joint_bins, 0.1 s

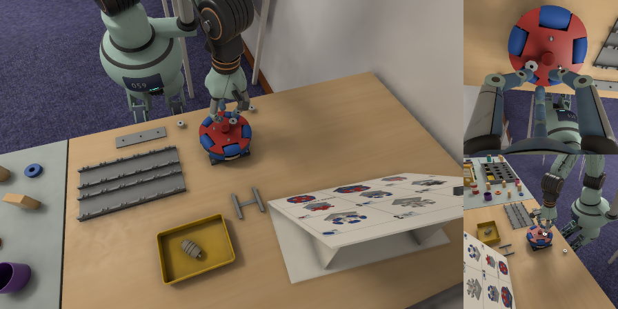R joints -35 21 98 -7 53 143, 397 280 113, -1 0 -100, -26 -97 0, 28, tips 0 -22 146, 18 12 146, -19 9 145. Torso joints 211. Base. Camera 791 215 572, -49 11 -86, 17 98 3

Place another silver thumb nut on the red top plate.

134 119 142 129 122 80 53 128 128 128 128 128 128 128 128 128 128 128 128 128
